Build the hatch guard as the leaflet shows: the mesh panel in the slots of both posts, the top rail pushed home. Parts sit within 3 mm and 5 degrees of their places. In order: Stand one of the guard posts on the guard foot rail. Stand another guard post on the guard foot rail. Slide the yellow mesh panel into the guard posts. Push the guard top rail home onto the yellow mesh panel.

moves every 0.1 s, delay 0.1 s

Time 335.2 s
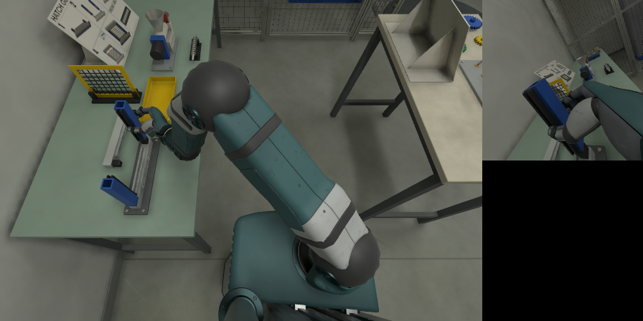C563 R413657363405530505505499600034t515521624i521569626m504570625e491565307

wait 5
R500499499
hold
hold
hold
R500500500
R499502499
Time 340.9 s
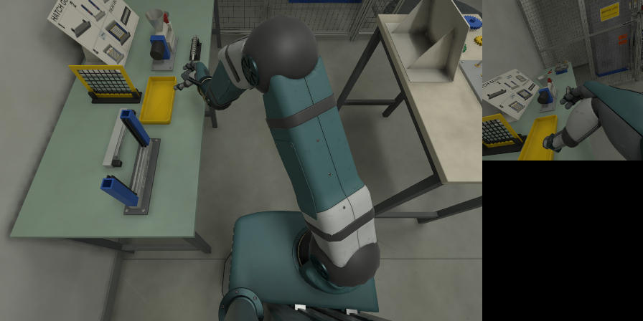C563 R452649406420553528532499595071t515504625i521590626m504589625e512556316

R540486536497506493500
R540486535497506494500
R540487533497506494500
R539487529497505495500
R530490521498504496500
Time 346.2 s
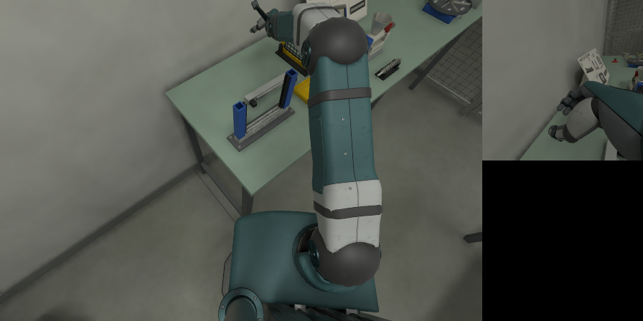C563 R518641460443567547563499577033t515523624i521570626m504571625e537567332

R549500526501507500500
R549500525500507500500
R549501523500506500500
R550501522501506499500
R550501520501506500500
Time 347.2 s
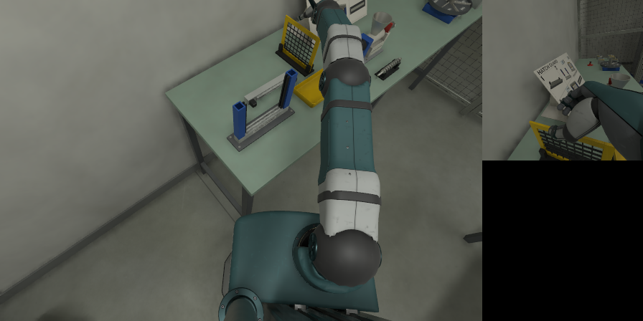C563 R563645480454567559578499562034t515522625i521572626m504571625e555595343

R502505499500500500500
hold
hold
hold
R500508500
R500515501499501501500
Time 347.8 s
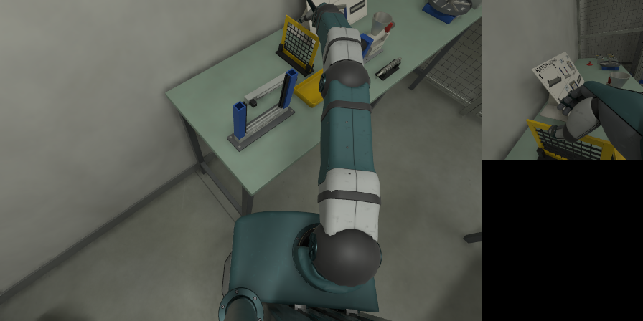C563 R564647480455567559578498562034t515522625i521572626m504571625e556597344

R499518501
R499519500
R500516499500500500500
R500512499
R500506500
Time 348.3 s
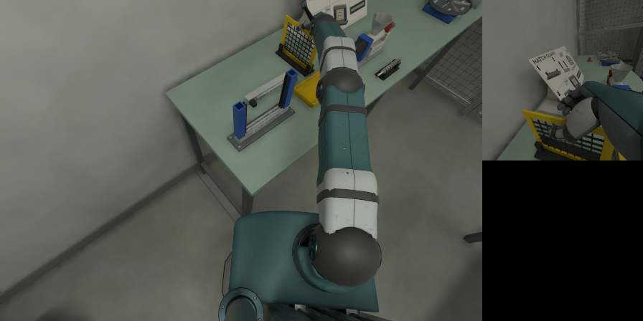C563 R564656480454567558579500562034t515522625i521572626m504571625e556603345

hold
hold
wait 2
Rt500506500i500494500m500495500
hold
Ri500493500m500494500
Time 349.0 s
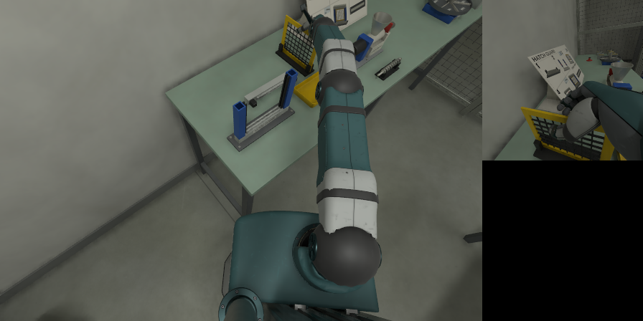C563 R564657480454567558579500562029t515525625i521569626m504569626e556604345

Rt500505500i500493500m500494500
Rt500505500i500493500m500494500
Rt500505500i500493500m500494500
Rt500505500i500493500m500494500
Rt500505500i500493500m500494500
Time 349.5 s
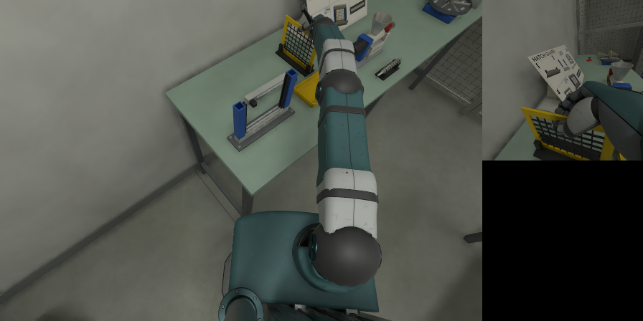C563 R564657480454567558579500562011t515533625i521558626m504559626e556604345

Rt500505500i500493500m500494500
Rt500505500m500494500
Rt500503499i499495498m500499499
Rt501510496i499493497m500498498
Rt502517493i499490496m500497497
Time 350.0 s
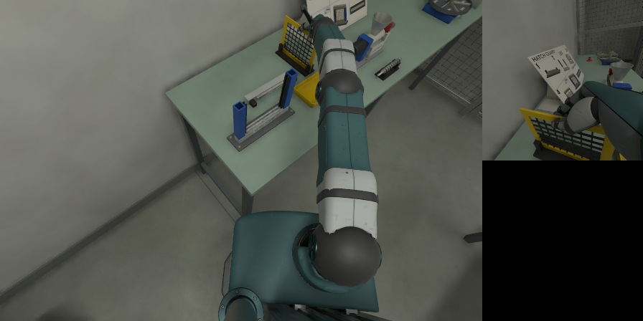C563 R564657480454567558579500562002t515535625i521551626m504553625e556604345

Rt502520492i499490495m500496497
Rt502519493i499491496m500497498
R500493499t502518494
R500481500i499491496
R499469499
R496463497
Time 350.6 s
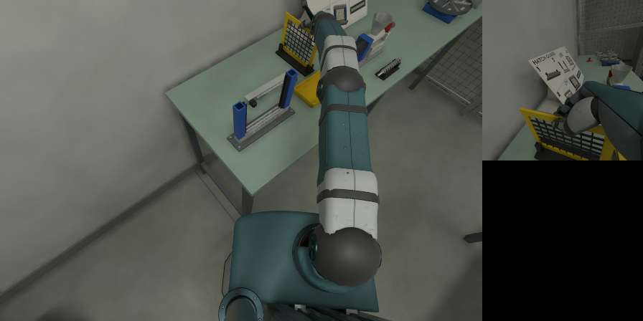C563 R564652480454567558579500562000t515536625i521550625m504552624e556602344

R487466491500498500500
R474472481500497500500
R465477471499496500500
R461481467499495500500
R461484466499495500500
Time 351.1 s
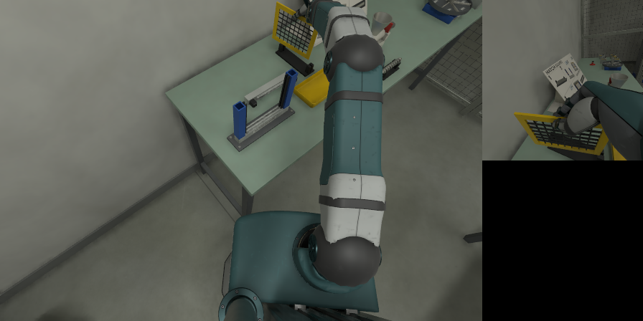C563 R552637471451567556576500565000t514536625i521549625m504553624e552579339

R462485464499495500500
R462484462499494500500
R464483461499494500500
R464482461499494500500t504519493i499493497
R465482461499494500500
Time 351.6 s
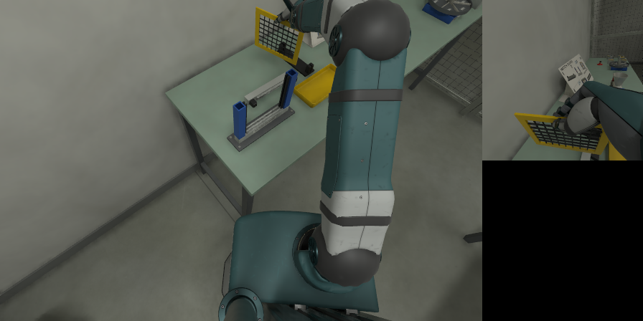C563 R533629450446567551569500572000t514536625i521549625m504553624e544556325

R464482460499494500500
R463481460500493500500
R463480461500493500500
R464480462499493500500
R463479463499493500500t505519493m501495498
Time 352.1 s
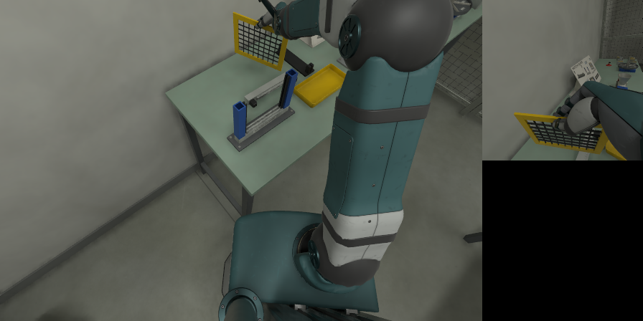C563 R514619429441567545561500580000t514536625i522549625m504553624e539541308

R463478464499492500500
R462477466499492500500
R461477467499492500500
R461475468499492500500
R460473470499491500500
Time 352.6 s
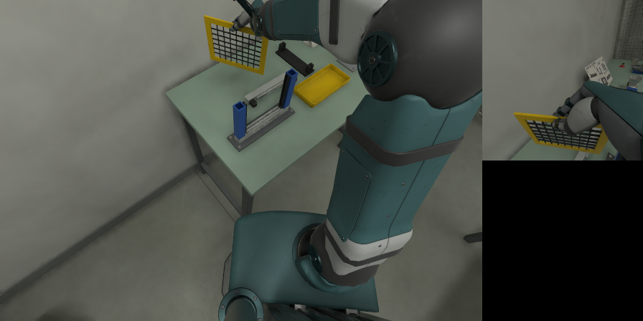C563 R495607410436568535549501587000t514536625i522549625m505553625e537533291

R459472471499491500500
R458472472499491500500
R460472473500491500500t506519493i499494497
R464473473500491500500
R470477477499493500500
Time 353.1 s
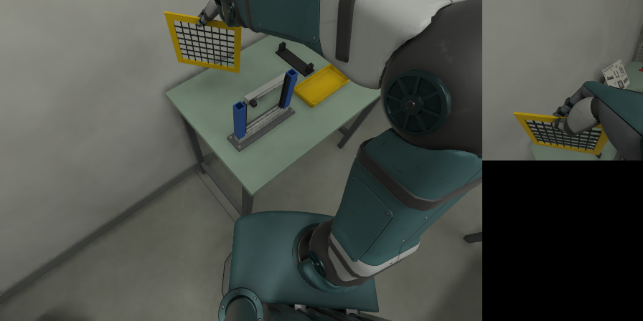C563 R475592394431569524534501594000t514536625i522549625m505553625e537529279

R478483482499495500500
R486490489500497500500
R492496494
hold
R499499499500500500500
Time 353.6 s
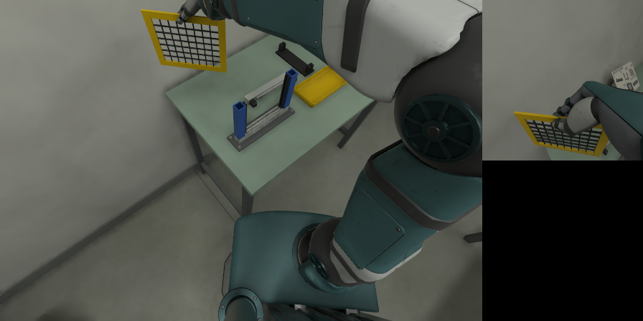C563 R466586388430569519528502596000t515536625i522549625m505553625e538528274

hold
hold
hold
B500500498
B498500490
Rt506520493 B496500479
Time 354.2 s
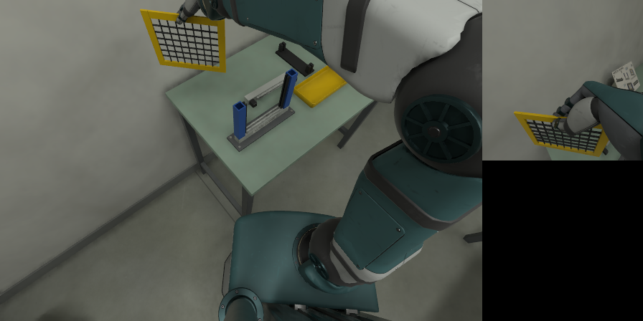C563 R466586387430569519528502596000t515536625i522549625m505553625e538528274

B494500468
R501499500 B493500458
B491500448
R501499500 B489501441
R502499499 B487501434
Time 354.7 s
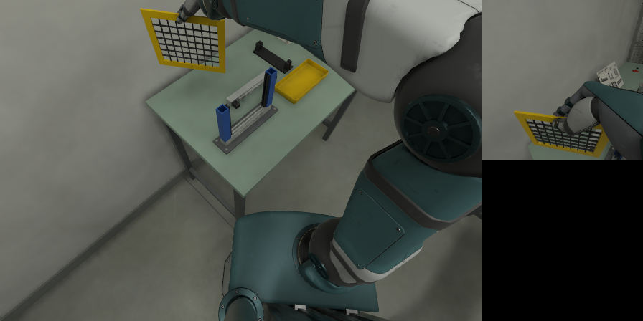C563 R466586388430569519528502596000t515536625i522549625m505553625e538528274

B487501429
B486501424
R500500501 B486501422
B485501420
R501499500 B486501421
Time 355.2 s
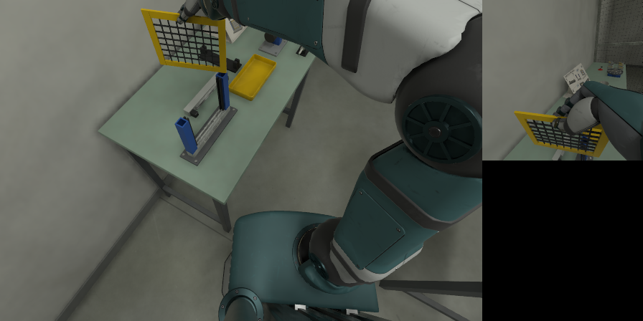C563 R466586388430569519528502596000t515536625i522549625m505553625e538528274

B486501424
B487501427
Rt507520492i498494497 B487501432
B489501439
R500499499 B490501447
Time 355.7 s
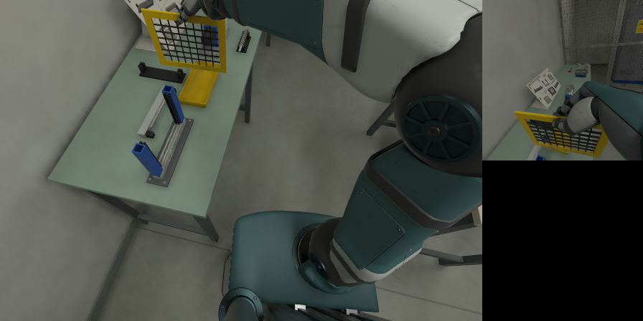C563 R467586388430569519528502596000t515536625i521549625m505553625e538528274

B492501456
B493500465
R500500500 B496500476
R499500500 B498500487
R499500500
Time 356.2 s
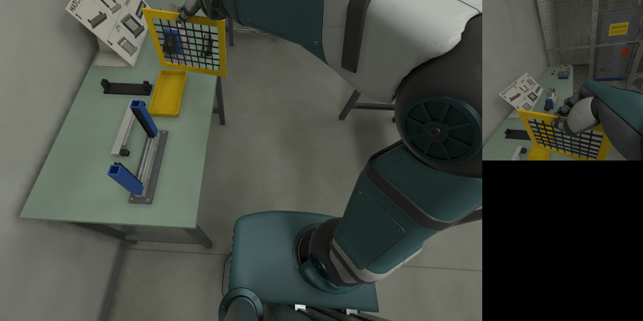C563 R466586388430569519528502596000t516536624i520550625m505552624e537528274

B504500501
B511500503
B517500503
B522500504
B528500506
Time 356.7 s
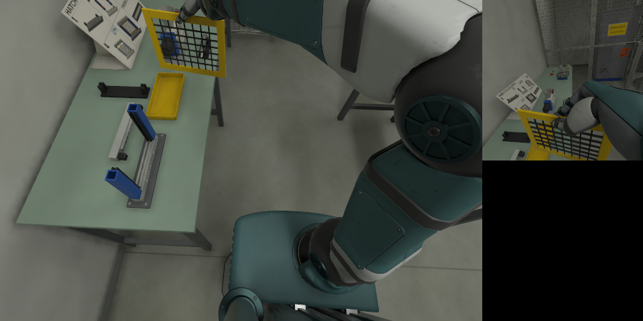C563 R466586388430569519528502596000t516536624i520550625m505552624e537528274

B534500507
B539501507
B544501508
B548501507
B553501508
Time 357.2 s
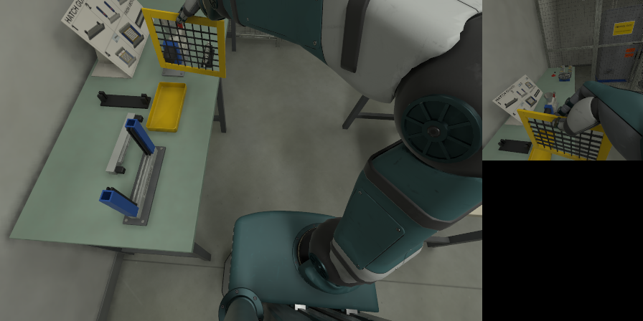C563 R466586388430569519528502596000t516536624i520550625m505552624e537528274

B557501509
B560501510
Rt505520493i500493497 B563501511
B566501511
B569501512
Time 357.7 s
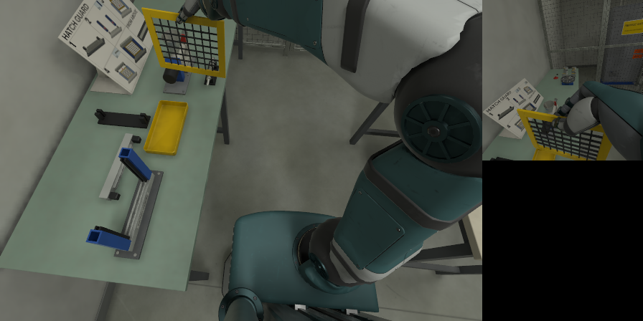C563 R466586388430569519528502596000t516536624i520550625m505552624e537528274

B571501512
B573501513
B573501513
B573501513
B574501513
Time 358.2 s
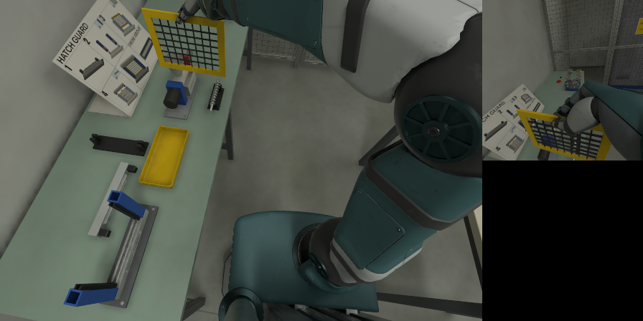C563 R466586387430569519528502596000t516536625i521550625m505552624e537528274

B573501513
B571501513
B571501513
B569501512
B566501511
